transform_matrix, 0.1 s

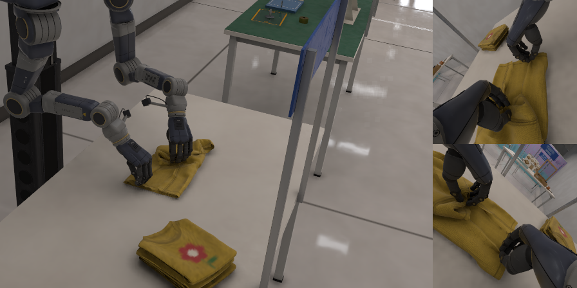R 390 -143 23, 0 -1 -100, 99 11 0, 0, tips 16 43 120, 21 55 124, 4 57 124, -12 56 122, -28 58 109. L 430 18 29, -1 0 -100, -64 77 1, 7, tips 16 -38 122, 21 -59 124, 4 -62 124, -13 -59 121, -28 -61 110. Base. Camera 1116 -1482 1051, -29 82 -50, 91 39 11
right matrix: -0.108 0.994 0.004 0.390 0.994 0.108 -0.007 -0.143 -0.007 0.003 -1.000 0.023; gripper: 0.000; thumb: 0.016 0.043 0.120; index: 0.021 0.055 0.124; middle: 0.004 0.057 0.124; ring: -0.012 0.056 0.122; little: -0.028 0.058 0.109
left matrix: -0.768 -0.640 -0.013 0.430 -0.640 0.768 -0.004 0.018 0.012 0.005 -1.000 0.029; gripper: 0.007; thumb: 0.016 -0.038 0.122; index: 0.021 -0.059 0.124; middle: 0.004 -0.062 0.124; ring: -0.013 -0.059 0.121; little: -0.028 -0.061 0.110
base: 0.000 0.000 0.000

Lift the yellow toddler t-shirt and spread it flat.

right gripper: 0.012; thumb: 0.015 0.030 0.124; index: 0.021 0.063 0.126; middle: 0.004 0.063 0.125; ring: -0.012 0.061 0.122; little: -0.028 0.061 0.109
left matrix: -0.768 -0.640 -0.013 0.430 -0.640 0.768 -0.003 0.018 0.012 0.005 -1.000 0.029; gripper: 0.012; thumb: 0.015 -0.033 0.123; index: 0.021 -0.060 0.124; ring: -0.013 -0.057 0.121; little: -0.028 -0.059 0.110
